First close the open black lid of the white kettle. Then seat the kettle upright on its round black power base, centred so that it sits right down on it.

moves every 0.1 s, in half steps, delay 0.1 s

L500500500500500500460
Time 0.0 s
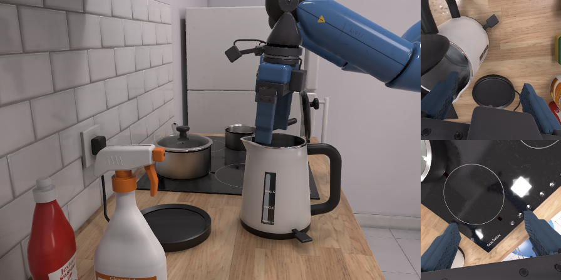C515 R547542524491600501574507566094e626513511 L530540417493600506455502411094e608511404

L501494492
L499486480499502504500
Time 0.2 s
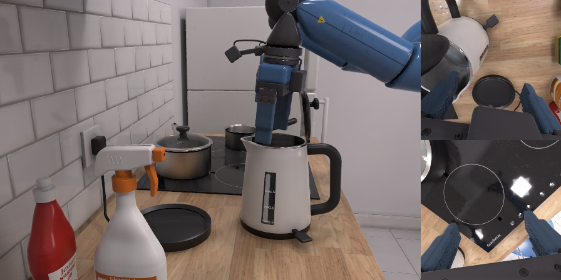C515 R547542524491600501574507566094e626513511 L530541417493600506455502411093e608511404

R502498500 L501476469498510514500
L509468464496522525500
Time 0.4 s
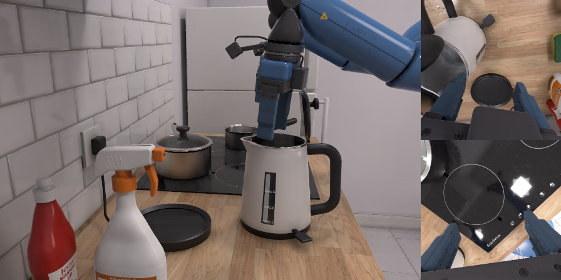C515 R547543524491600501574507566094e626513511 L530538414490599505453500412064e608511403

L515464465491532536500
L520464473489538544500
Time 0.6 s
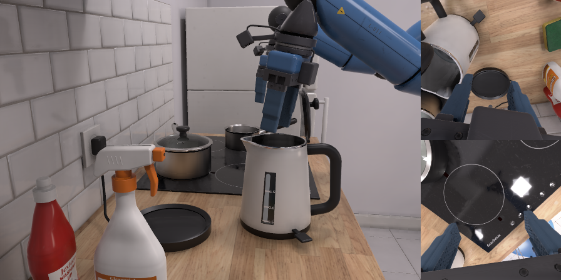C515 R547542524491600501574507566094e626513511 L531535410479598505445492417054e611515401

L528466482482544543500
L530468487476546540500
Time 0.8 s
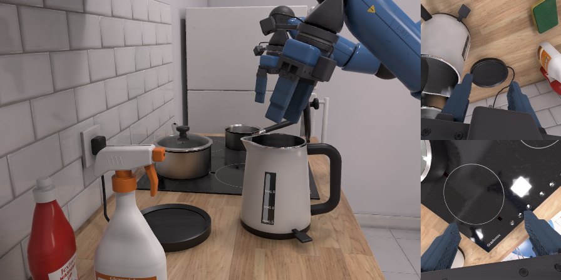C515 R547542524491600501574507566094e626513511 L533531407463593504435478427054e617522399

L531472491471548537500
L531474493465548534500
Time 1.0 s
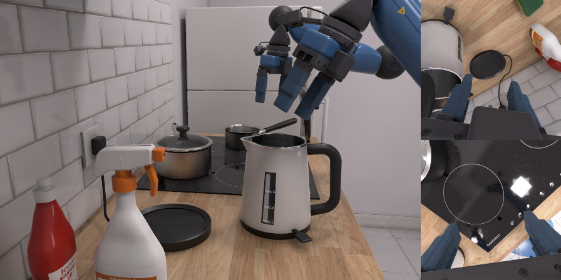C515 R547542524491600501574507566094e626513512 L537527406450587503428461443054e624528399

L534478497462548528500
L535480503459546524500
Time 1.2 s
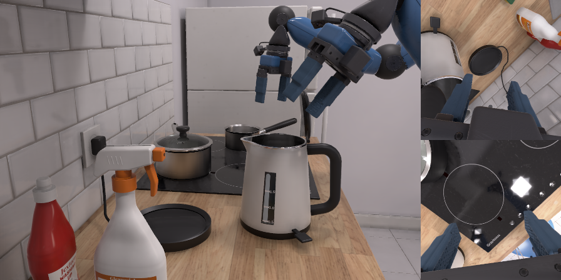C515 R547542524491600501574507566094e626513512 L540524405440580502425444464054e631532398

L533482507457546523500
L534486511455546521500
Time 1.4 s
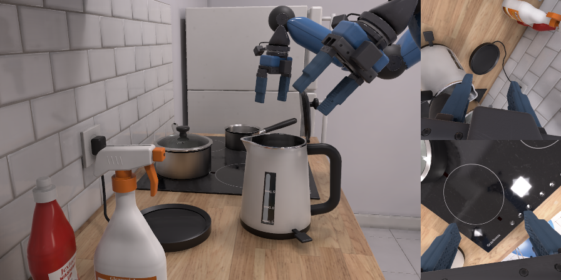C515 R547542524491600501574507566094e626513512 L544522406433574501427433487054e637536399

L535492515454544519500
L535496519452544517500
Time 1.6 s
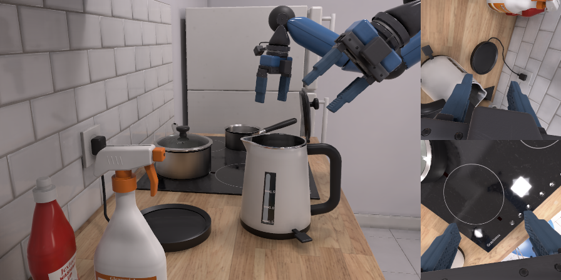C515 R547542524491600501574507566094e626513511 L548521407427568500432428512054e643539399

L534498525452544515500
L533500529451544514500
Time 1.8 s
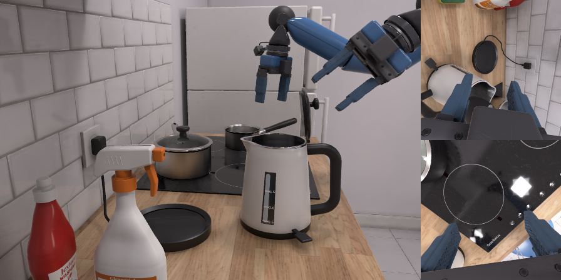C515 R547542524491600501574507566094e626513511 L552520409423564501441428537054e650541399

L533504531449544512500
L532508536449542512500
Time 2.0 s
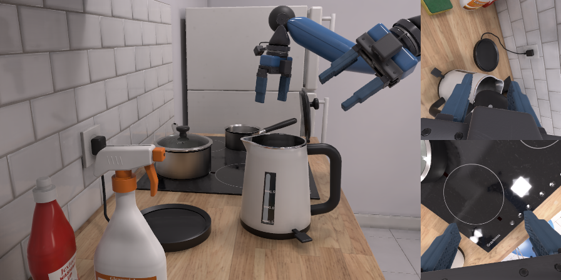C515 R547542524491600501574507566094e626513511 L556521413420560502453435559054e655543399

L532510540451542510500
L531514542449544510500
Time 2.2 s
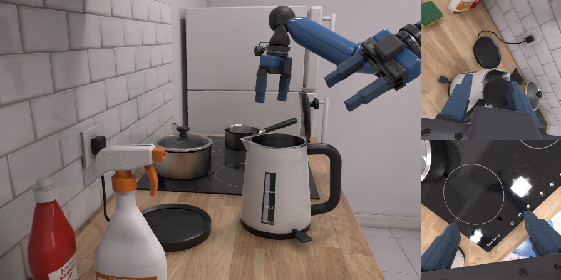C515 R547542524491600501574507566094e626513511 L559522417418557504467446578054e661544399

L529516544449544510500
L529518546451542510500
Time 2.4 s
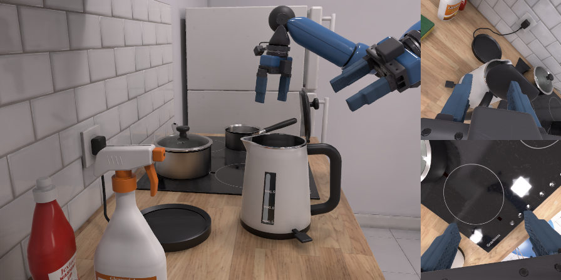C515 R547542524491600501574507566094e626513511 L563523422417555507483463591054e666545398

L527518544457538509500
L522518539462532506500
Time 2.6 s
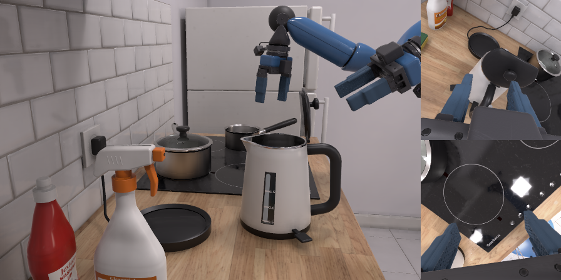C515 R547542524491600501574507566094e626513511 L566526427416554510499480598054e671545397

L517514532472526504500
L510510523482518503500
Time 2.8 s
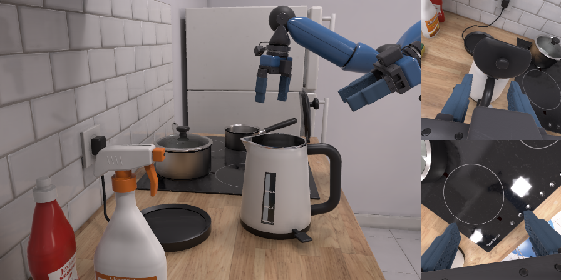C515 R547542524491600501574507566094e626513511 L568527431416553513511494599054e673546396

L506506511490508502500
hold
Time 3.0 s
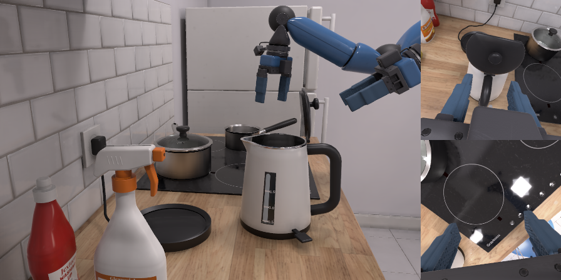C515 R547542524491600501574507566094e626513511 L569528433416553514516499599054e674546396

hold
L498500500500502500486
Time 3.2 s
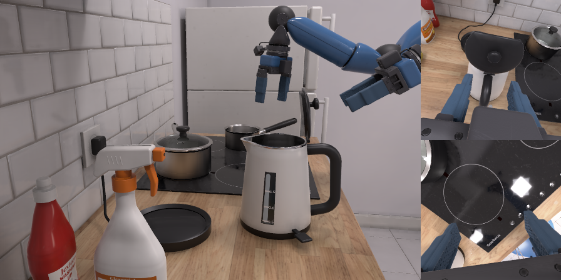C515 R547542524491600501574507566094e626513511 L569528433416553514517500599054e675546396

L488500502
L476500504
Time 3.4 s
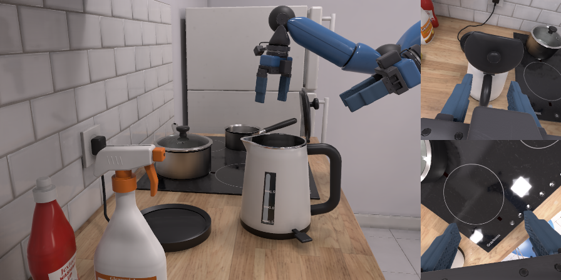C515 R547542524491600501574507566094e626513511 L569529434417553515518501598054e675546396

L463502508502500500500
L453504511
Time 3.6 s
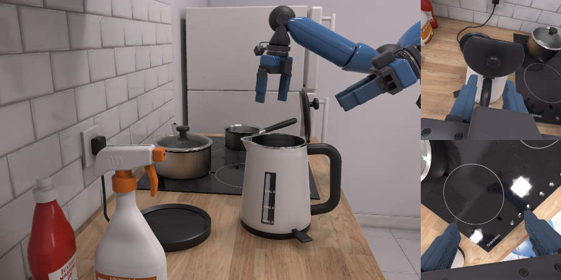C515 R547542524491600501574507566094e626513511 L566529434417553515517500598040e673546397

L455504511
L465502507
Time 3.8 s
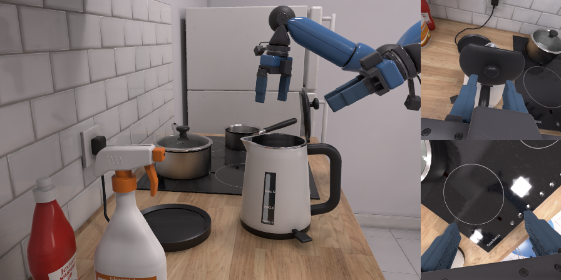C515 R547542524491600501574507566094e626513511 L560529435417553515518500598040e669545399

L472500504
L480500503
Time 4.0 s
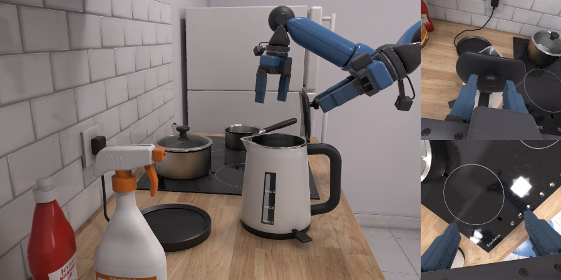C515 R547542524491600501574507566094e626513511 L556530436417553515517500598040e665545400

L490500502
hold
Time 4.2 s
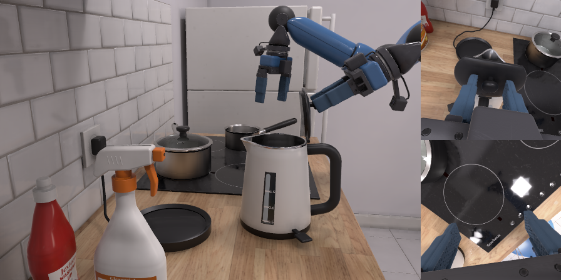C515 R547542524491600501574507566094e626513511 L554530436417553515518500598040e663544401

hold
L502500500500500500480
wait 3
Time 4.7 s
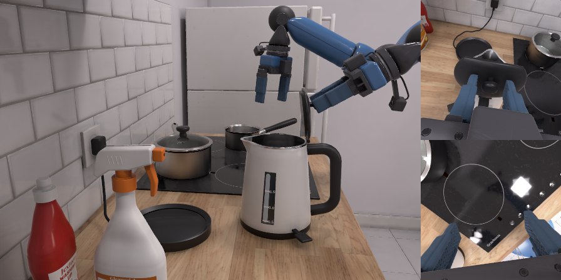C515 R547542524491600501574507566094e626513511 L554530436417553515518500598040e663544401

hold
hold
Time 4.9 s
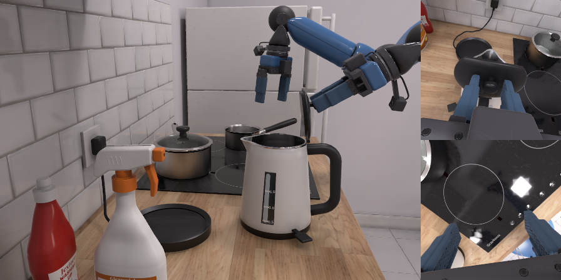C515 R547542524491600501574507566094e626513511 L554530436417553515518500598027e663544401

hold
hold
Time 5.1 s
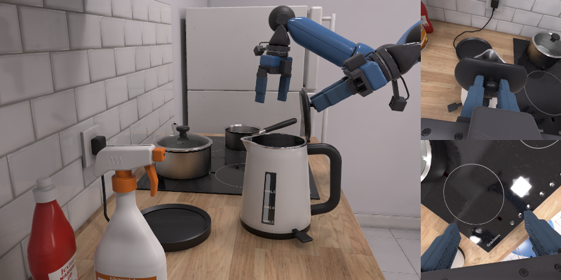C515 R547542524491600501574507566094e626513511 L554530436417553515518500598023e663544401

L488498502500500500496
L473498506500500498500
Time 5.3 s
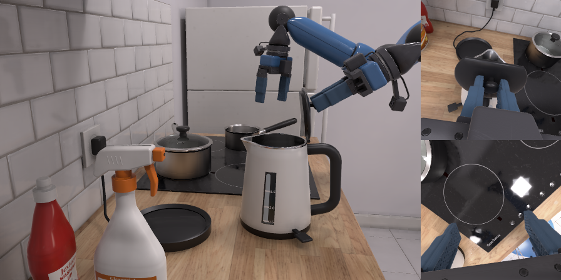C515 R547542524491600501574507566094e626513511 L554530436417553515518500598023e663544401

L459502508499500494500
L449508510499500492500
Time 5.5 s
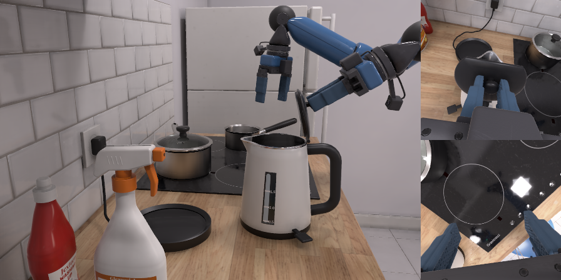C515 R547542524491600501574507566094e626513511 L551530437417554515517500598023e660544402

L447518510499500492500
L449526510499500492500
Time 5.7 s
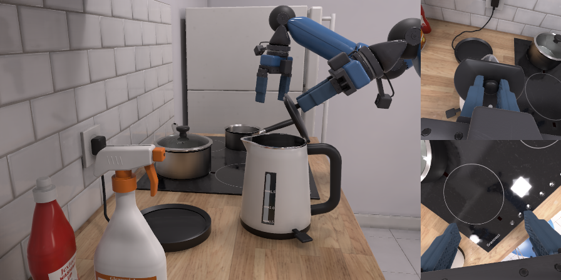C515 R547542524491600501574507566094e626513511 L546531438419557515517500598023e654542404

L457532509499500492500
L467532507499500494500
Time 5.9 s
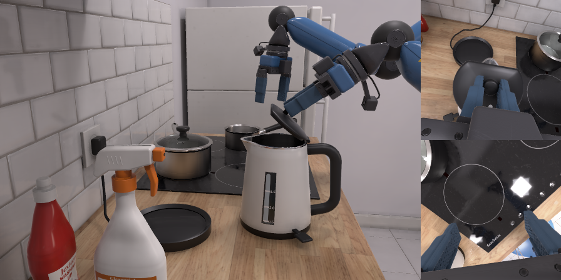C515 R547542524491600501574506566094e626513511 L540534439421560514517500598023e650540405

L479528505499500496500
L486524504500500498500
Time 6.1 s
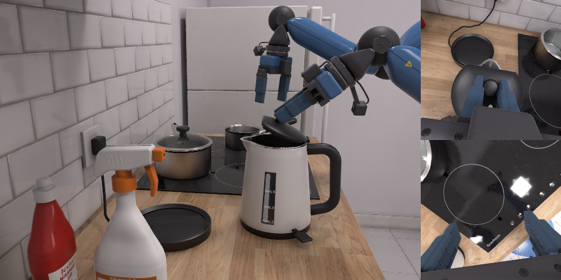C515 R547542524491600501574507566094e626513511 L536538440423562514517500599023e647539406

L490522503500500498500
L494516501499500496514
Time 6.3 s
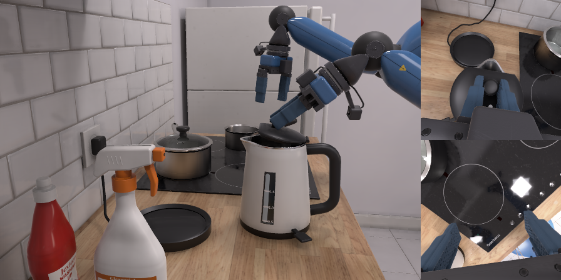C515 R547542524491600501574507566094e626513511 L534541440423563514517500599023e646539406

L496508501500502498513
L500502502
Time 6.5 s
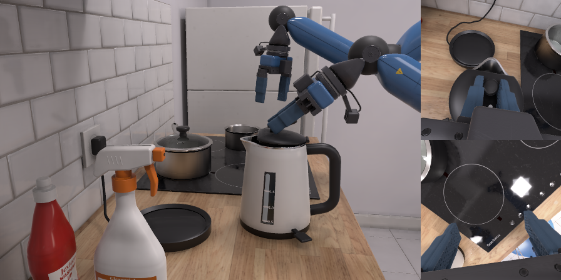C515 R547542524491600501574507566094e626513511 L533543440424564513517500599023e646539406

L502500500500500500500
hold
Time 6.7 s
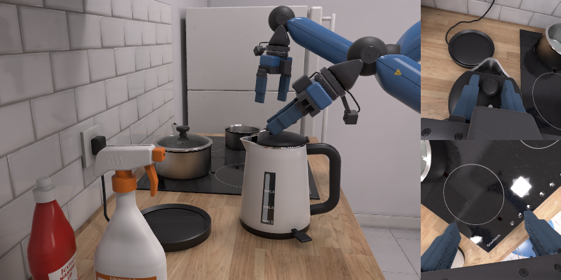C515 R547542524491600501574507566094e626513512 L533543440425564514518500598036e646539406

hold
L500500500
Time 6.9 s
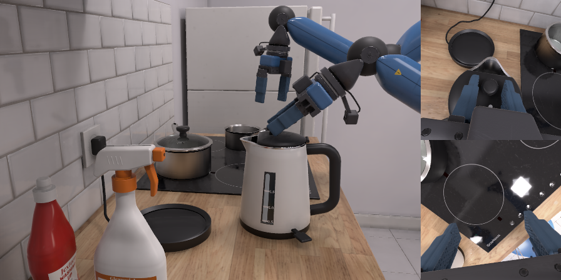C515 R547542524491600501574507566094e626513512 L533543440425564514518500598036e646539406

hold
hold
hold
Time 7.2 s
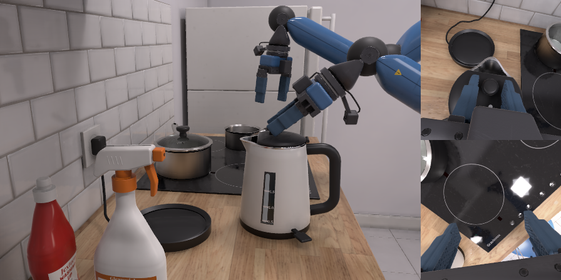C515 R547542524491600501574507566094e626513511 L533543440425564514518500598036e646539406

hold
L514498498500500500508
L530496495
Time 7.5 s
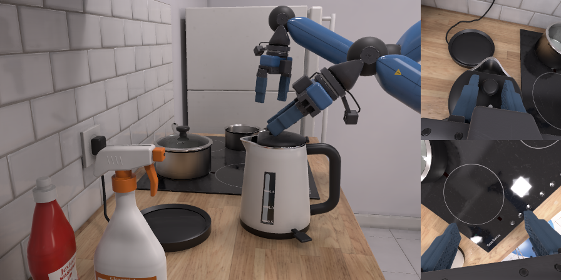C515 R547542524491600501574507566094e626513511 L534543440425564514518500598036e646539406

L549496492
L567498490
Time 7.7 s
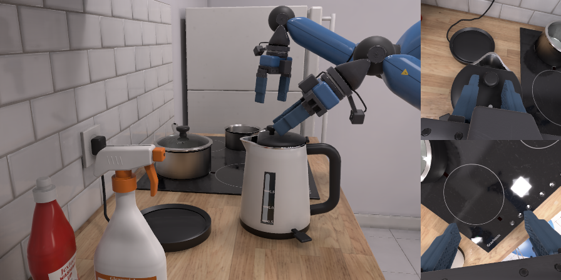C515 R547542524491600501574507566094e626513511 L538543439425564514518500598043e648540406

L579512488
L581530486
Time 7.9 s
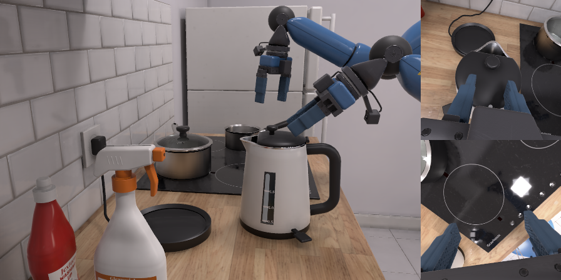C515 R547542524491600501574507566094e626513511 L546543438424564514518500598044e654542404

L561558489
L536580495
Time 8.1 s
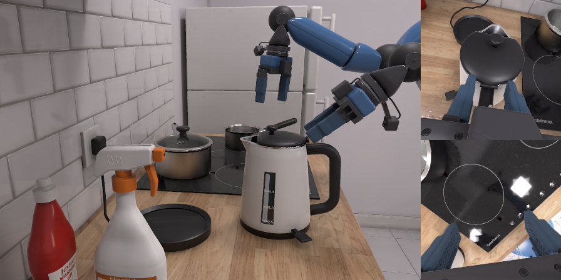C515 R547542524491600501574507566094e626513512 L554547437424564514518500598044e663544401

L518582497
L506570499500500502500
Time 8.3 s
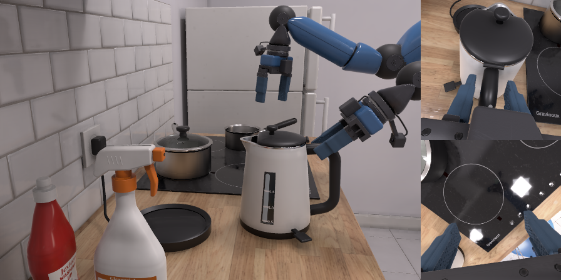C515 R547542524491600501574507566094e626513512 L558557436425564514518500598044e670545398

L494554501
L486538502
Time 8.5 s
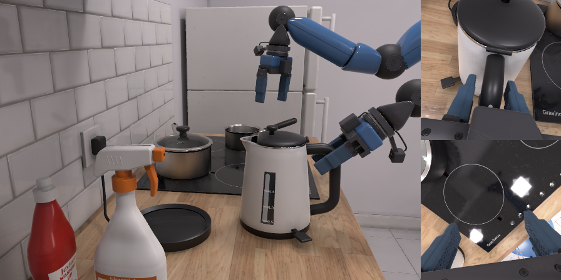C515 R547542524491600501574507566094e626513511 L558564436424564514518500598044e673546396

L484524502
L484516502
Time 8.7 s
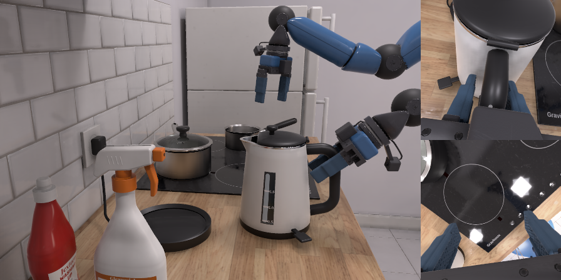C515 R547542524491600501574507566094e626513511 L556568437424563514518500598044e673546397

L490508502
hold
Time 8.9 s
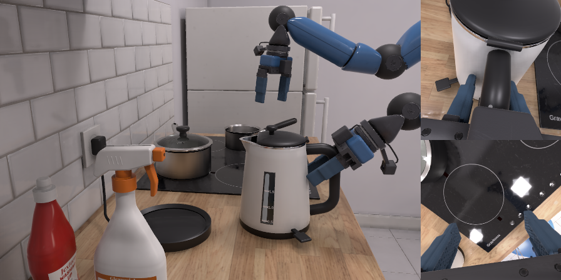C515 R547542524491600501574507566094e626513511 L554569437424563514518500598044e671546397

hold
hold
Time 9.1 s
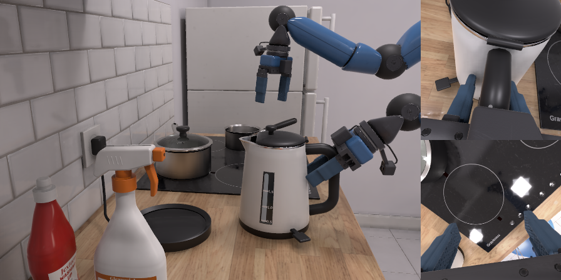C515 R547542524491600501574507566094e626513511 L554570437424563514518500598044e671546397

L500498500500500500460
L500498500500500500460
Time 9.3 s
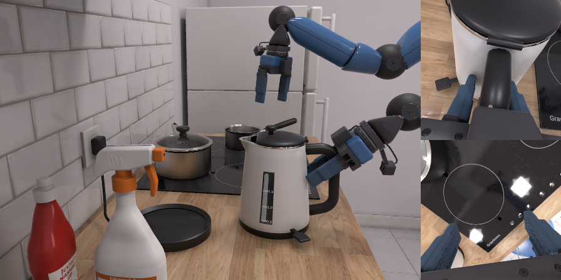C515 R547542524491600501574507566094e626513511 L554570437424564514518500598044e671546397

L500498500500500500460
hold
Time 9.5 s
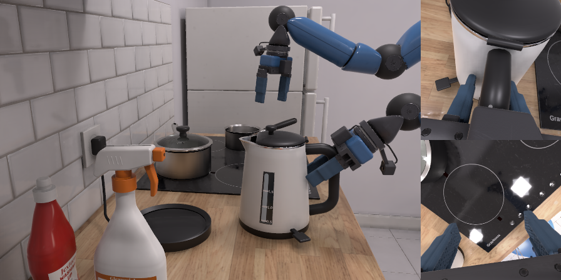C515 R547542524491600501574507566094e626513511 L554570437424564514517500598042e671546397

L500500500500500500465
R500500500
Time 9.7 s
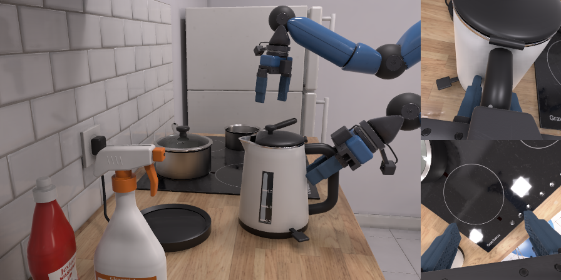C515 R547542524491600501574507566094e626513511 L554569437424564514518499598028e671546397

L500494500
L500484500
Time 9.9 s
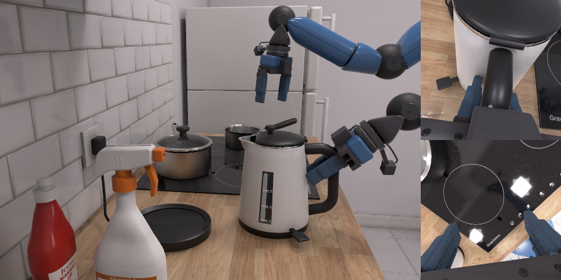C515 R547542524491600501574507566094e626513511 L554569437424564514518499598028e671546397

L500470500
L500454500
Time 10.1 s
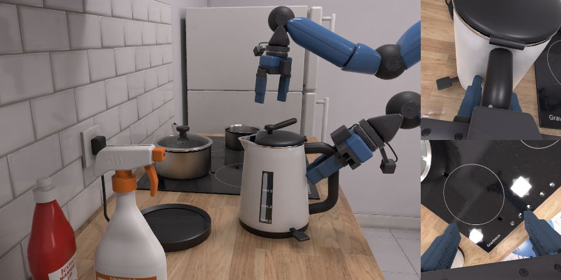C515 R546543524491600501574506566094e626513511 L554569437425565514518500598028e671546397

L498448502
L500446502
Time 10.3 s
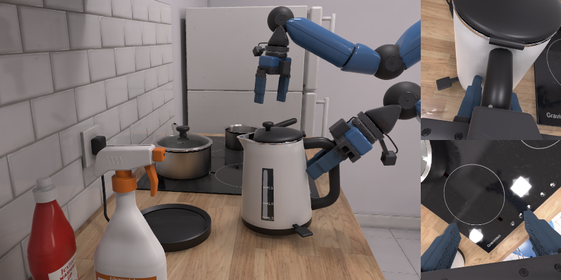C515 R546543524491600501574506566094e626513511 L554565437428568513518500598028e669545398

L504462501
L504478499
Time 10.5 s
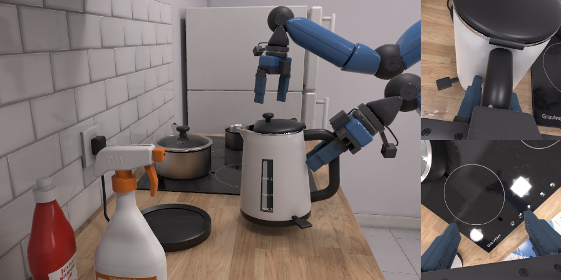C515 R546543524491600501574506566094e626513511 L554561437427567513518500598028e668545399

L502488500
hold
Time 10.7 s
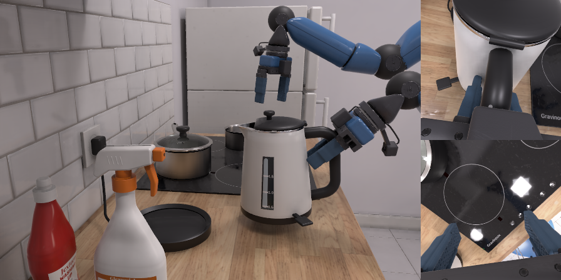C515 R547543524491600501574506566094e626513511 L554561437426566513518500598028e668545399

hold
hold
